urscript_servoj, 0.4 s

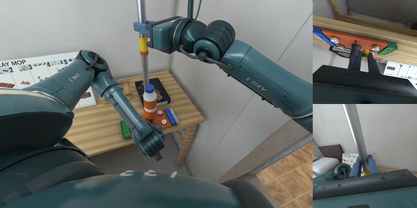R joints 80 -2 -70 89 -125 23 -157, 425 290 458, 20 98 -3, 98 -20 0, 21. L joints 80 38 -129 130 30 -106 -27, 355 262 68, 50 54 -67, -73 68 0, 19. Torso joints 356. Base. Head 32 46. Camera 98 42 566, 59 37 -72, 52 -85 0
servoj([1.4040, -0.0436, -1.2255, 1.5564, -2.1813, 0.4096, -2.7395]) # right
rq_move(207) # right
servoj([1.3930, 0.6646, -2.2453, 2.2625, 0.5185, -1.8504, -0.4688]) # left
rq_move(211) # left
set_torso([0.356])
set_base([0.000, 0.000, 0.0000])
set_head([0.5507, 0.7984])

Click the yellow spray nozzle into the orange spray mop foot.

servoj([1.4035, -0.0434, -1.2249, 1.5569, -2.1830, 0.4106, -2.7387]) # right
rq_move(255) # right
servoj([1.3810, 0.5767, -2.3292, 2.1585, 0.3581, -1.8298, -0.5242]) # left
rq_move(255) # left
set_base([0.000, 0.000, 0.0002])
